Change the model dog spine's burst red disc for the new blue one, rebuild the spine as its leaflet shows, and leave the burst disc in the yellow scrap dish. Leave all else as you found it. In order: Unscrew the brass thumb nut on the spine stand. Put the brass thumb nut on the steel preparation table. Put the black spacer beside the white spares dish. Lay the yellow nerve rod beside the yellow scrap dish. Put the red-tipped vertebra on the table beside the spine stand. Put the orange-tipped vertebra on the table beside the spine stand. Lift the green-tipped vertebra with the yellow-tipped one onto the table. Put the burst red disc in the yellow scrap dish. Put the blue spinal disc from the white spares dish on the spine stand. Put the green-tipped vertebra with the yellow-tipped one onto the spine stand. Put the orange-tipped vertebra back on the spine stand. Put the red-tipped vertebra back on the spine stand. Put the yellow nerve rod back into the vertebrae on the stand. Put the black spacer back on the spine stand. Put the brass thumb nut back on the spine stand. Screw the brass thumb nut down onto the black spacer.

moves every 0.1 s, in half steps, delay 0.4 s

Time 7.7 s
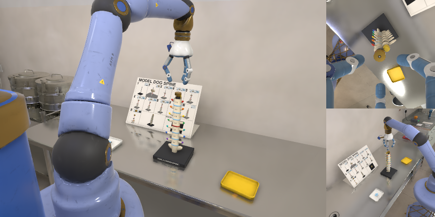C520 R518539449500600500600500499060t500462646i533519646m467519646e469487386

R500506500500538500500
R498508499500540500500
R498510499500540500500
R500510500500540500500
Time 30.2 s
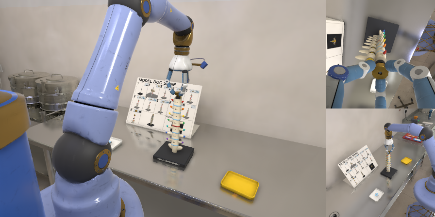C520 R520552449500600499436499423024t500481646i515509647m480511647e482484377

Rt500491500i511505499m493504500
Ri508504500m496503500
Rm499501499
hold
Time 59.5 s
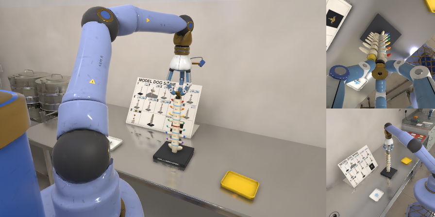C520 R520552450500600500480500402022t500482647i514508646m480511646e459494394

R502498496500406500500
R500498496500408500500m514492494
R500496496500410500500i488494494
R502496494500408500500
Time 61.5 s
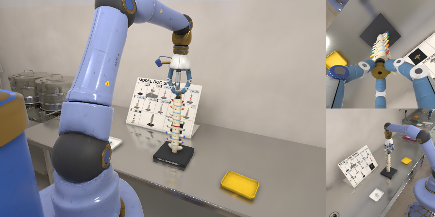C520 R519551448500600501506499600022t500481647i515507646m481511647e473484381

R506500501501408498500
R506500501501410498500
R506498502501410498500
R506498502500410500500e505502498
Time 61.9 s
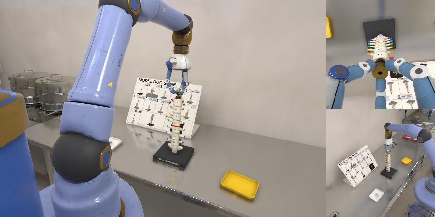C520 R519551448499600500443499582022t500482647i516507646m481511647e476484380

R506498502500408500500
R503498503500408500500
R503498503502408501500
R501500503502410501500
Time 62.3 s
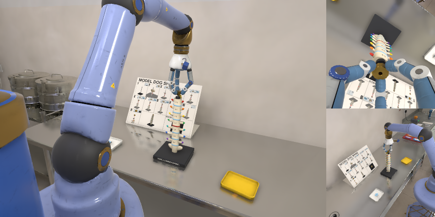C520 R520551448500600500405500531022t500483646i515509646m480511647e478483378

R501500503501418498500
R501500503501428498500t500511495m514489493
R499498502500446500500
R500498500502464501500
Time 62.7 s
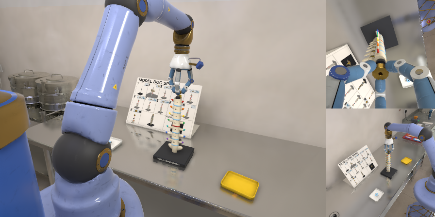C520 R520551449499600499406499466022t500483646i514509646m480511647e480484378

R500500500502482501500
R500500500500494500500i489493494m515490492
R499500502
hold
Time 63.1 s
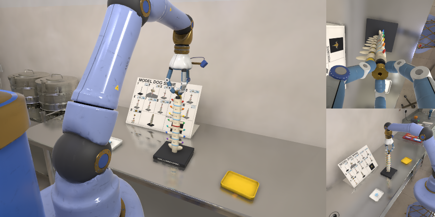C520 R520551449500600499432499427022t500483646i513509646m479511647e482484377

hold
R500496500
R500492500
R500490500
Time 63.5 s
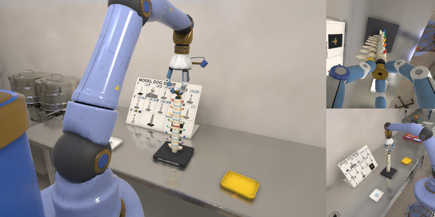C520 R520551449500600499436500423022t500483646i513509646m479511647e482483377

R500488500
R500486500
R500484500
R500482500
R501480498t499511495i490493495m516491492
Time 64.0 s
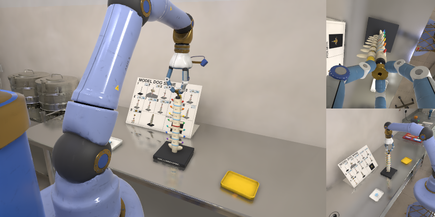C520 R520550449500600499436500424022t500483646i513509646m479511647e482483377

R500482500
R500484500
R500490500
hold
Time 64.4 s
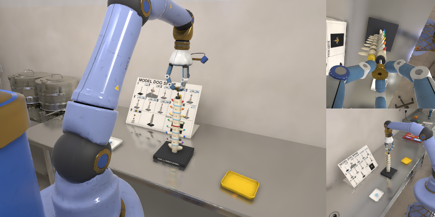C520 R520547449500600500435500424022t500483646i513509646m479511647e482483376

hold
hold
R494498498500502500500
R491498496500506500500
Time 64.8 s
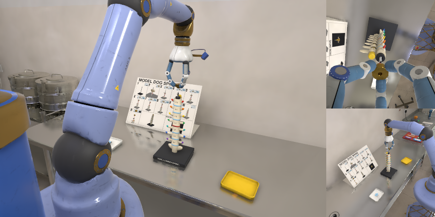C520 R520544449500600500435500424022t500483646i514508646m480512647e482483376

R485498495500510500500
R481498494500514500500
R477498492500518500500
R474498491500520500500
R468498488500520500500
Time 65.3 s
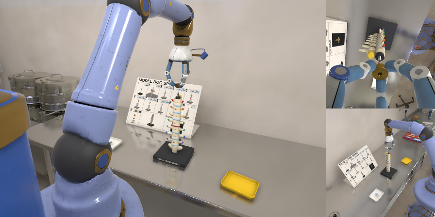C520 R519544449500600500434500425022t500483646i514508646m480512647e482483376

R464498487500522500500
R458498486499522502500
R455500487499522502500
R456502485500520500500
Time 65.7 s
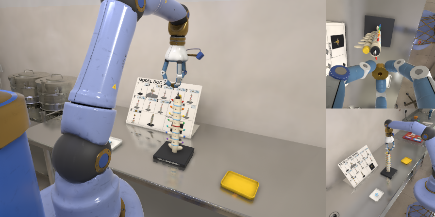C520 R515543447500600500425500433022t500483646i514508646m480512647e479481373

R457506483500520500500t499511495i490494495m515489492
R458508486500520500500
R457512488499522502500
R459516489499522502500
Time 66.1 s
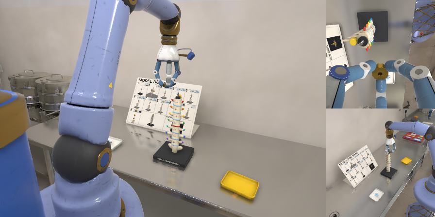C520 R505544444500600500415500448022t500483646i514508646m480512646e474478367

R461520490500522500500
R464524489500520500500
R465528489499520502500
R470530489499522502500
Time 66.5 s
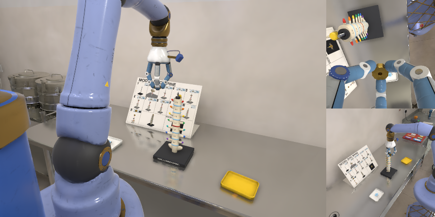C520 R498545441500600500409500459022t500483646i514508646m480512646e471476364

R474532491500522500500
R474534489500522500500
R474538489500520500500
R475544491500520500500
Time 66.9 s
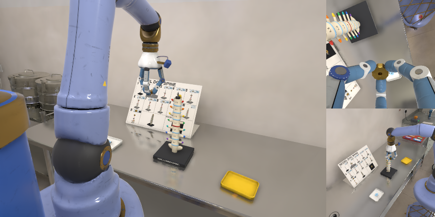C520 R489551438499600500403499476022t500483646i514508646m480512646e468475360

R478548495500522500500t499511495i490495495m515488492
R482552496500522500500
R485556495500520500500
R487560494500520500500
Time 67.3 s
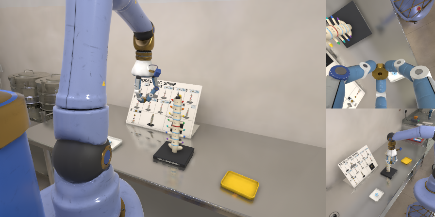C520 R484559436500600500400500491022t500483646i514508646m480512646e467474359

R487564494500522500500
R488566497502522501500
R490570498502522501500
R494572498500520500500
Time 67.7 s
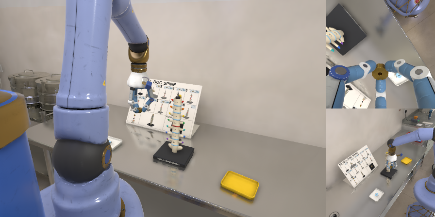C520 R480569435500600499400500505022t500483646i514509646m480512647e467475361

R495576496500520500500
R497578497500522500500
R498578499502522501500t499511495e495522546
R497576501502522501500
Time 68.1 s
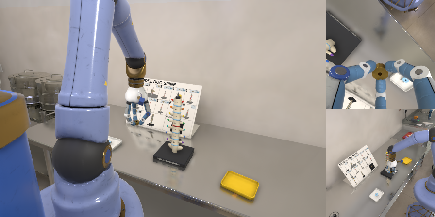C520 R478583434500600500402500520022t500483646i514509646m480512647e467477366

R498570499500520500500t499511495
R501562498501520498500t499511495
R503556499501522498500t499511495
R502546501500520500500t499511495
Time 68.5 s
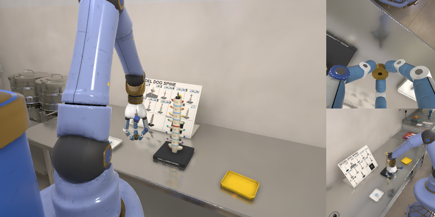C520 R477602434499600500407499537022t500483646i514509646m480512647e466482379

R500538500502516501500t499511495
R500528500502510501500t499511495
R500520500500508500500t499511495
R500512500t499511495
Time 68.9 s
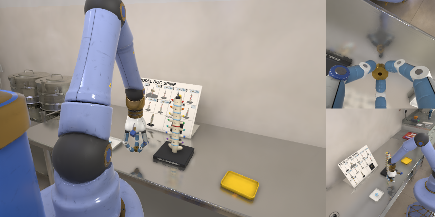C520 R477614434500600500413500549022t500483646i514509646m480512647e466486385

Rt499511495
Rt499511495
Rt499511495
Rt499511495
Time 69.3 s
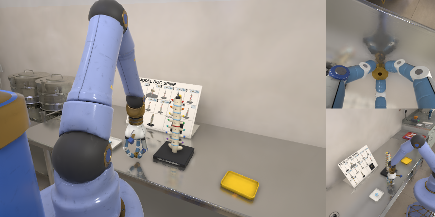C520 R477621434499600499418500557022t500483646i514509646m480512647e466490390

R498504499t499511495
R499508497t499511495
R498510499t499511495
R500510500t499511495
R500508500t499511495
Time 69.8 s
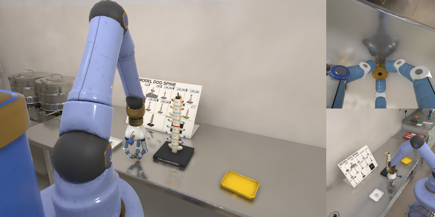C520 R477621434499600500418500557022t500483646i514509646m480512647e466490390

R501506498t499511495
R500506500t499511495
R500506500t499511495m516489491
Rt499511495
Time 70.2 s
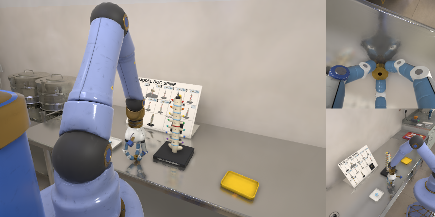C520 R477623434499600500418500557022t500483646i514509646m480512647e467491392

Rt499511495
R500500500t499511496
Rt499511496
Rt499508497i493496497m512491495
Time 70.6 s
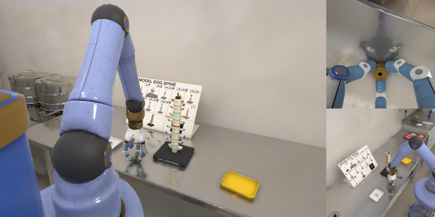C520 R477624434499600500418500557022t500483646i514509646m480512646e467492392

Rt500503498i497499499m504497498
Rt500500499i500501500m499500500
Rt500499500i501501500m499501500
Rt500498500i502501500m499501500
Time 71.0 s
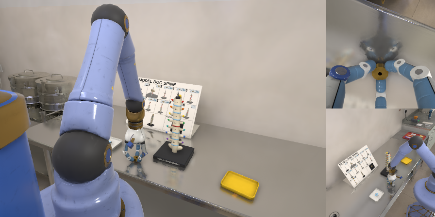C520 R477624434499600500418500557022t500483647i514508646m481512646e467492392

Rt500498500i502501500m499501500
Rt500493500i506503500m495502500
Rt500490500i509505500m493504500
Rt500492500m495502500
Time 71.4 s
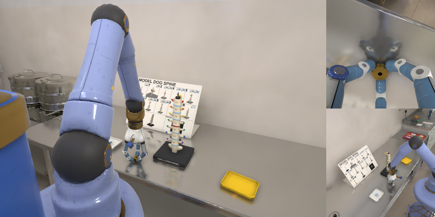C520 R477624434499600500418500557026t500481647i516510646m479513647e467492392

Rm498501500
Rm501499500
Rm502499500
hold
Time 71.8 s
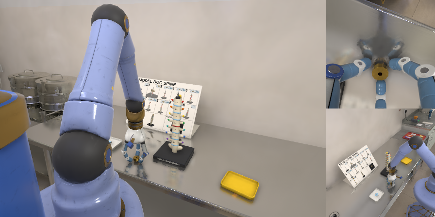C520 R477625434499600500418500557040t500473647i522513646m474516647e467492393

Rm501499500
hold
R500498500
R500492500500502500500
R500484500
R500476500500504500500
R501470498500506500500
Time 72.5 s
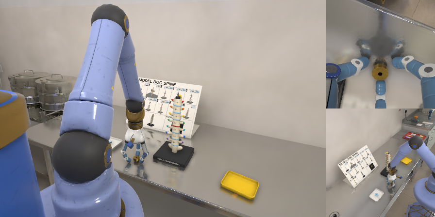C520 R477624434499600500418500557043t500470647i525515646m474515647e467492392

R499464497500508500500
R499458497500510500500
R498452499500512500500
R500446500500512500500
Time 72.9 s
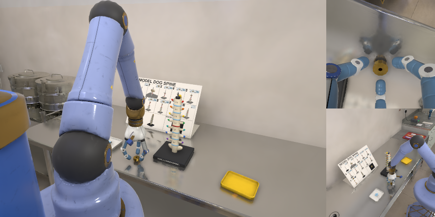C520 R477621434499600500419500559043t500470647i525515646m474515647e466490391

R501438503500512500500
R504434502500514500500
R504432500500514500500
R504430502498512499500
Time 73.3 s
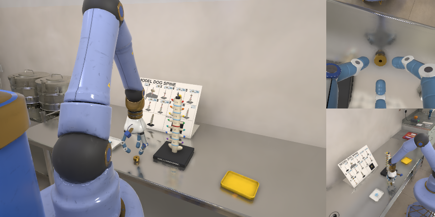C520 R477612433500600500424499565043t500470647i525515646m474515647e465486384

R504424502498512499500
R506424502500514500500
R508422501499514502500
R511424500497512501500
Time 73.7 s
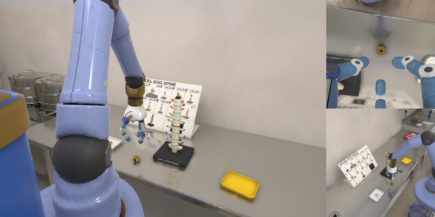C520 R477598433500600501431499572043t500470647i525515646m474515647e464481375

R514424504498512499500
R515428506500512500500
R516432509500514500500
R517436507500514500500
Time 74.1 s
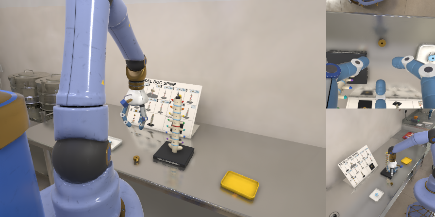C520 R478581433499600501438499578043t500470647i525515646m474515647e464477366

R518440508498512499500
R519446506498512499500
R522450510500514500500
R522454510500514500500
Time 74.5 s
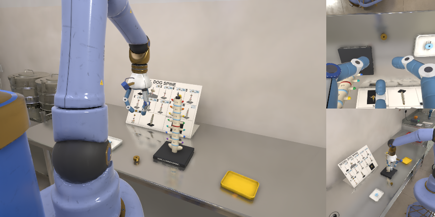C520 R482565435500600501447499585043t500470647i525515646m474515647e465475360

R522458510500512500500
R524462510500512500500
R526466509500512500500
R528468510500512500500
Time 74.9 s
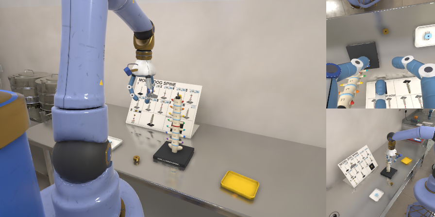C520 R486554437500600501455499589043t500470647i525515646m474515647e465475360

R528470510500514500500
R529474508500514500500
R531478509500512500500
R528482510500512500500
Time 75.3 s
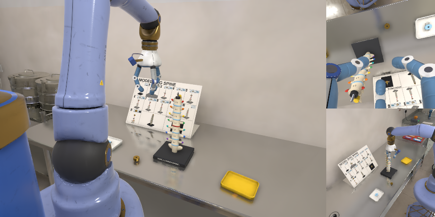C520 R491547438500600501462499592043t500470647i525515646m474515647e466475361

R519490506
hold
R500498500
hold
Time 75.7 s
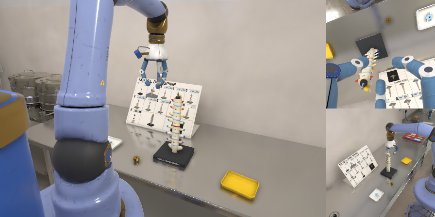C520 R497542440500600501471499596043t500470647i525515646m474515647e467476364

R502498501500502500500
R512494503500506500500
R524490506500510500500
R529488508500512500500
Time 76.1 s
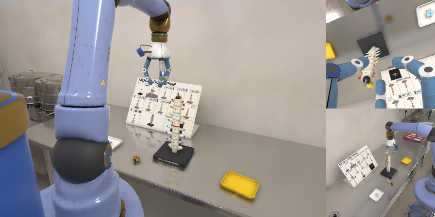C520 R498541441500600501473499596043t500470647i525515646m474515647e468477366

R529490508500514500500
R527492507500514500500
R526494509500512500500
R526498509500512500500
